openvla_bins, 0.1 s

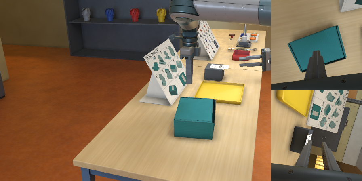R 647 -175 1929, -95 6 30, -19 -89 -42, 30. L 242 -43 1422, 5 93 37, 44 -36 83, 0. Base. Camera 1511, -5 -92 -38

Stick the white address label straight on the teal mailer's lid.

128 131 135 124 134 127 52 128 129 130 128 119 125 0 128 128 128
